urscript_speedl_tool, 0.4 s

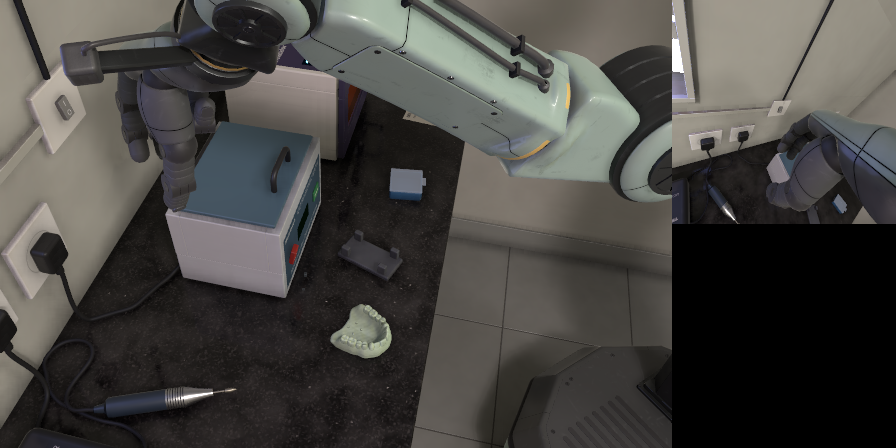R -151 392 429, -16 98 -9, -45 1 89, 51, tips 20 21 149, 31 91 150, 8 91 150, -14 49 80. Camera 732, 0 74 68, 100 0 0

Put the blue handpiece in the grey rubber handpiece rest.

speedl(in_tool([0.116, -0.033, -0.005, -0.10, 0.06, 0.47]), a=5)
rq_move(143)
set_thumb([0.000, 0.000, 0.000])
set_index([0.000, 0.000, 0.000])
set_middle([0.000, 0.000, 0.000])
set_ring([0.000, 0.000, 0.000])
